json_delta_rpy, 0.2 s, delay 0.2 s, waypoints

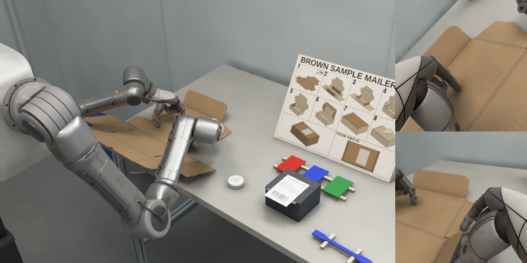R 632 -143 838, 0 58 -82, 99 9 6, 12, tips 16 30 122, 18 71 124, 7 47 80, -11 44 71. L 665 46 818, 0 0 -100, -93 37 0, 54, tips 11 -3 134, 16 -98 135, 7 -47 80, -11 -43 71. Base. Camera -355 -1162 1846, 57 60 -57, 68 -73 -8

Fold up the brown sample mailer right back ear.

{"right": {"position": {"x": 1.3, "y": 42.4, "z": 0.0}, "rotation": {"roll": -20.8, "pitch": -2.3, "yaw": -5.7}, "thumb": {"thumb_x": 0.0, "thumb_y": 0.3, "thumb_z": 0.0}, "index": {"index_x": -0.5, "index_y": -0.3, "index_z": 0.2}, "middle": {"middle_x": -0.1, "middle_y": 0.1, "middle_z": 0.4}, "ring": {"ring_x": 0.5, "ring_y": 0.0, "ring_z": 0.4}}, "left": {"position": {"x": -0.4, "y": 2.1, "z": -8.4}, "rotation": {"roll": 0.1, "pitch": 0.2, "yaw": 0.0}, "grip": 0.37, "thumb": {"thumb_x": 0.0, "thumb_y": -5.8, "thumb_z": -0.1}, "index": {"index_x": -0.1, "index_y": 6.2, "index_z": 0.7}, "middle": {"middle_x": 0.0, "middle_y": -0.1, "middle_z": -6.9}, "ring": {"ring_x": 0.0, "ring_y": -0.1, "ring_z": -5.7}}, "base": {"forward": -0.3, "left": 0.2, "turn_left": 0.0}}
